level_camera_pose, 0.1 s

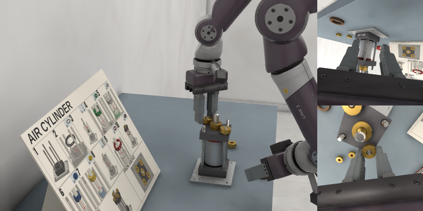R 122 493 1242, 0 100 -1, -90 0 -43, 25. L 232 553 1062, -43 58 69, -85 0 -53, 42. Base. Camera 633, 0 35 94, 100 -1 0
R531623560500600499410500457025 L558638515457558569415500447042 B500500500

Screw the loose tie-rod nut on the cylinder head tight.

R532623561501600499400501509000
